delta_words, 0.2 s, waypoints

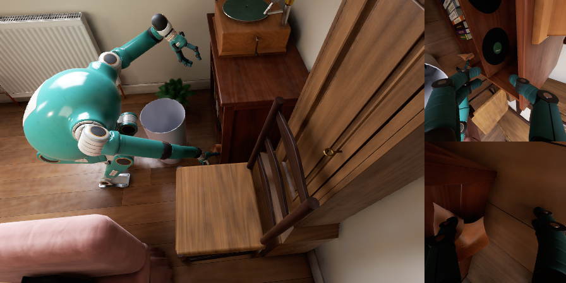R 3 1445 790, 43 87 25, -76 49 -42, 126, tips 0 -76 145, 12 74 147, -12 74 146. L -90 772 1003, 63 76 -15, 73 -65 -19, 48, tips 0 33 145, 12 -32 146, -12 -31 146. Camera 1502, 0 84 55, 100 0 0

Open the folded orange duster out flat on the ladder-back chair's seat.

R left 1 down 1 near 11 tipleft 1 close 9t500508503i500500500m500499500 L right 0 open 1t500500500i500500500m500500500
